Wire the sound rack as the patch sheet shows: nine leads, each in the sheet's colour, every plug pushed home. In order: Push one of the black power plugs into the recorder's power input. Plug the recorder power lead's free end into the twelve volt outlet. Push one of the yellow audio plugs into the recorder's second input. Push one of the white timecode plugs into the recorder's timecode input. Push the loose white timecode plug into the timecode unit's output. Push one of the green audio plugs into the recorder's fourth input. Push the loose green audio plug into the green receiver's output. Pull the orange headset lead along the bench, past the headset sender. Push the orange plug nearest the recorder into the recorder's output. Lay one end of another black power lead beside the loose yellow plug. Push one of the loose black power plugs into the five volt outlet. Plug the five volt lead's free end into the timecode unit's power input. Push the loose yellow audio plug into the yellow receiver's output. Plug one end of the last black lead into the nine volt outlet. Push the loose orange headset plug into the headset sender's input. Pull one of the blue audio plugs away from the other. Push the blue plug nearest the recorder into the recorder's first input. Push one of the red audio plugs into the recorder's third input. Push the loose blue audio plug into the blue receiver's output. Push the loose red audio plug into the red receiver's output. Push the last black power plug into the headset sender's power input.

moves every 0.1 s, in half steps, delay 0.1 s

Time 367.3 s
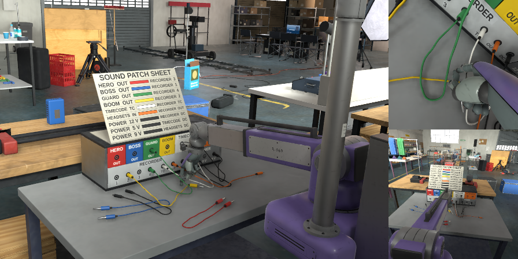C516 R503677660525590465447544572000t533578594i529610615m505529574r492526568l481529564e523617641

R502498499
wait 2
R504498498
R507498497
R514500492
R520500485
R524498481
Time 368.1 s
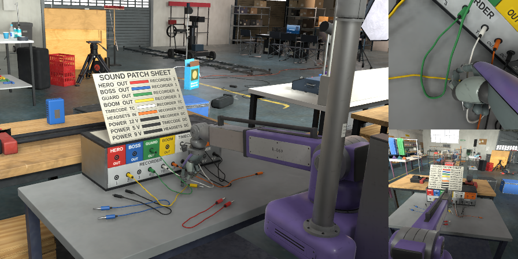C516 R505678659525590465447543572000t533578594i529610615m505529574r492526568l481529564e525617639

R528498479502498499500
R532498478
R531500476
R531500476
R530500474
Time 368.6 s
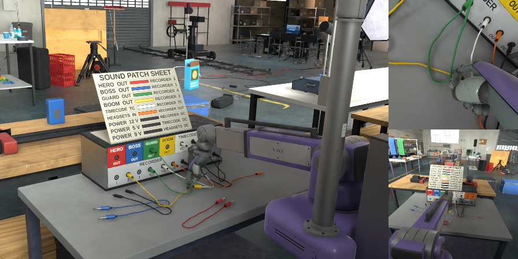C516 R512678653526590466446543572000t533578594i529611615m505529574r492526568l481529564e532617633

R530500474i499499500
R528500475
R528498473i499499501
R527498471i500498501
R526500469i500499501
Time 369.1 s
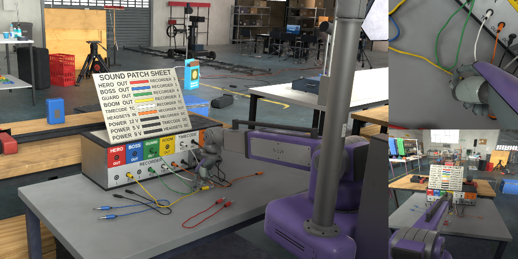C516 R519678647526590466446543573000t533578594i529610616m505529574r492526568l481529564e538616626

R524500470
R524500470
R522500469i500499500
R521500467i500499500
R521500467
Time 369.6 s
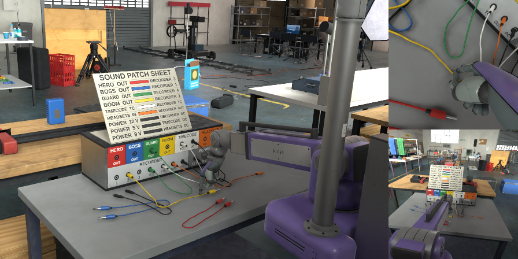C516 R524678639526591466446542573000t533578594i529612615m505529574r492526568l481529564e544616618

R520498465i500498501
R518498466
R516500467i500498501
R513500470
R511500476
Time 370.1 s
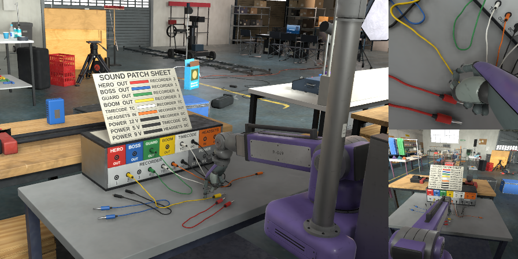C516 R528678631526591466446542573000t533578594i529610616m505529574r492526568l481529564e548616610

R510500483
R507500491
hold
hold
R502500499
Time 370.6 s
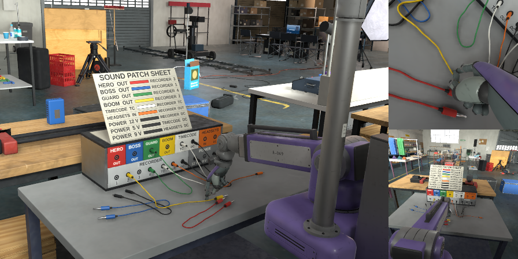C516 R529678629526590466446543573000t533578594i529610616m505529574r492526568l481529564e549616608

hold
R502498499500500500500
R501494502
R502488504497500499500
R502476506i500501500
R508468509
R524470511
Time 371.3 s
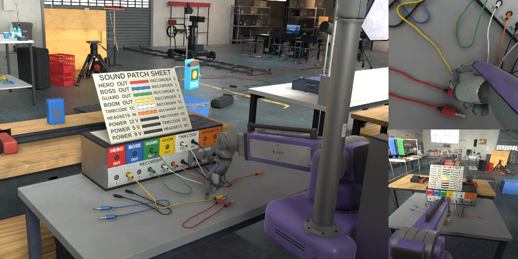C516 R529675629526590465446544572000t533578594i529610616m505529574r492526568l481529564e549613609

R542480512
R553488512
R557492511499502498500
R548496510
R539496510
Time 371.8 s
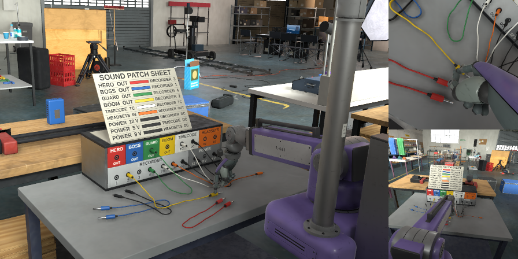C516 R540671632526590465447544572000t533578594i529611616m505529574r492526568l481529564e558610611

R528498510
R518498507
hold
R504498500
hold
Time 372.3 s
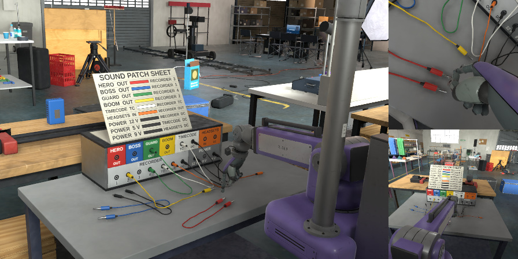C516 R545671634526590464447544572000t533578594i529611616m505529574r492526568l481529564e562610612

hold
hold
hold
hold
hold
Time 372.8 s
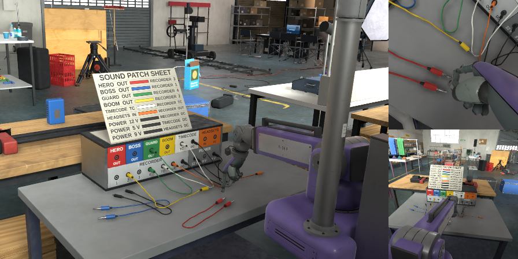C516 R545671634526590465447544572000t533578594i529611616m505529574r492526568l481529564e562610612

hold
R501494506
R502486514
R500478526501498502500
R499472538
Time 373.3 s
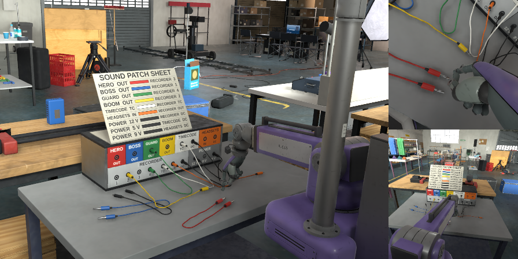C516 R545668637526590465447544572000t533578594i529611616m505529574r492526568l481529564e562608615

R494466553
R492464562501502502500
R495468559504512505500
R498476546508522508500
R500482537511532511500
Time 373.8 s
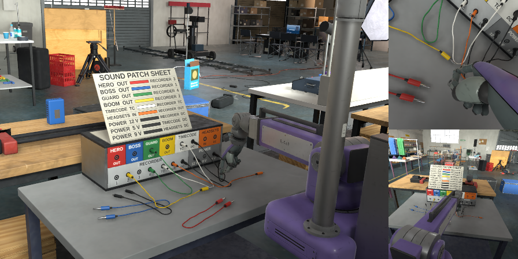C516 R543661650521591465451541577000t533578594i529611616m505529574r492526568l481529564e561602626

R501486534511534511500
R503490533511536511500i500500499
R505492533511536511500
R504494531512536512500
R502494530514536512500
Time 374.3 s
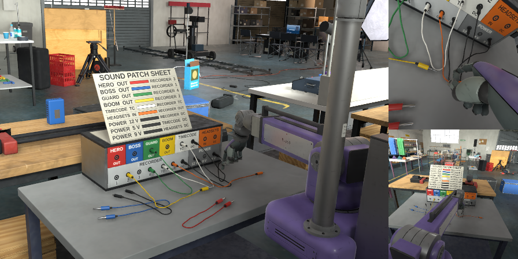C516 R543659659502595470474529592000t533578594i529610615m505529574r492526568l481529564e563602627

R502494530511536511500i500500501
R504494531511536511500
R506496530511536511500
R504494531511534511500
R504492531511534511500
